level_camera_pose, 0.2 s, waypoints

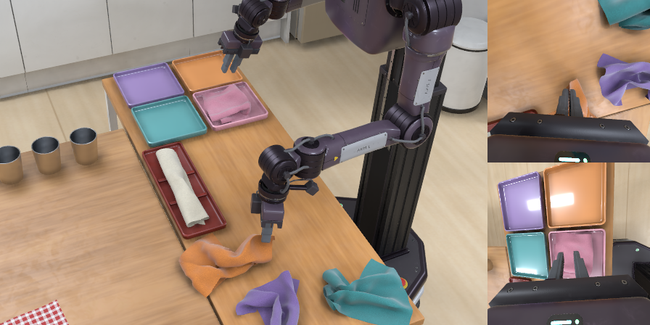R -11 1217 1762, -32 94 8, 87 26 42, 18. L 84 1273 1164, -8 99 -9, 3 -9 -100, 2. Base. Camera 1339, 2 67 74, 100 -3 0
R497804691468594508587526542018 L521818541492599491503491400002 B500500500

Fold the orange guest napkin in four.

L522811542487598486494485401004
